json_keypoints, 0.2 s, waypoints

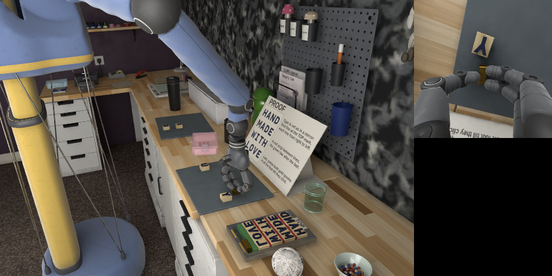R 527 -685 768, 0 0 -100, -12 99 0, 9, tips 0 -17 159, 15 14 160, -15 14 160. Base. Camera -36 -1573 1460, 41 82 -41, 89 -46 -4
{"arm": {"points": [527.7, -685.1, 887.6, 529.0, -699.7, 767.6, 525.4, -671.2, 767.6], "thumb": [0.0, -17.1, 158.6], "index": [15.2, 14.2, 160.3], "middle": [-15.2, 14.2, 160.0]}, "base": [0.0, 0.0, 0.000]}

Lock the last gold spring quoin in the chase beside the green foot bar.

{"arm": {"points": [527.7, -685.2, 887.3, 528.4, -695.5, 767.3, 525.9, -675.6, 767.3], "thumb": [0.0, -13.0, 156.3], "index": [15.2, 10.2, 158.3], "middle": [-15.2, 10.2, 158.0]}}
